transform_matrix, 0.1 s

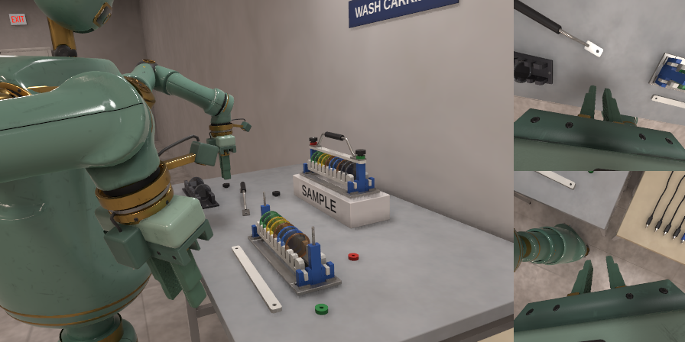R 329 -317 202, 14 27 -95, 88 -48 0, 26. L 247 419 145, 0 0 -100, 43 -90 0, 14. Base. Camera 466 -705 434, -11 96 -24, 99 9 -8
right matrix: 0.456 0.878 0.143 0.329 0.836 -0.478 0.268 -0.317 0.304 -0.003 -0.953 0.202; gripper: 0.026
left matrix: 0.903 0.430 0.003 0.247 0.430 -0.903 -0.002 0.419 0.001 0.003 -1.000 0.145; gripper: 0.014
base: 0.000 0.000 0.000

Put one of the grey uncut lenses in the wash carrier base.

right matrix: 0.456 0.878 0.143 0.329 0.837 -0.478 0.267 -0.317 0.303 -0.002 -0.953 0.202
left matrix: 0.903 0.430 0.002 0.214 0.430 -0.903 -0.001 0.472 0.001 0.001 -1.000 0.139
